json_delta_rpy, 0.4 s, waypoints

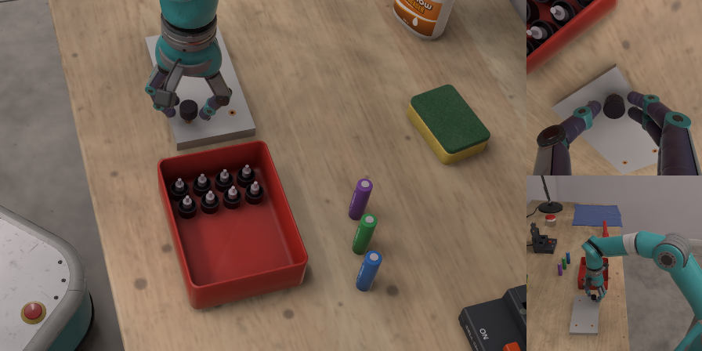R 171 -440 44, 0 0 -100, -26 97 0, 27, tips 0 -21 123, 10 20 123, -10 21 124. Camera -379 -769 832, 53 21 -82, 47 -88 8

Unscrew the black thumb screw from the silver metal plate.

{"arm": {"position": {"x": 0.0, "y": -0.1, "z": 0.0}, "rotation": {"roll": 0.0, "pitch": 0.0, "yaw": -12.1}, "thumb": {"thumb_x": 0.0, "thumb_y": -0.1, "thumb_z": 0.0}, "index": {"index_x": 0.0, "index_y": 0.6, "index_z": -0.1}, "middle": {"middle_x": 0.0, "middle_y": 0.1, "middle_z": -0.1}}}
